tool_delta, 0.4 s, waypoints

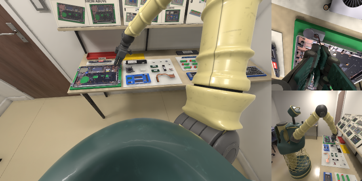R -154 474 622, -45 89 -3, 9 1 -100, 2. Base. Head -27 54. Camera 540, 0 81 59, 100 0 0

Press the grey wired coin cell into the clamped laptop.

R474501523500499500499 B500500500
